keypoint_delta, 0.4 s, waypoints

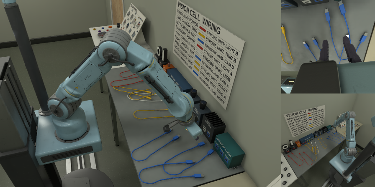R 212 741 697, 35 92 15, 39 0 -92, 35. Base. Camera 863, -1 61 80, 100 1 0

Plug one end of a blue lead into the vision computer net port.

R516519510510495500507495509
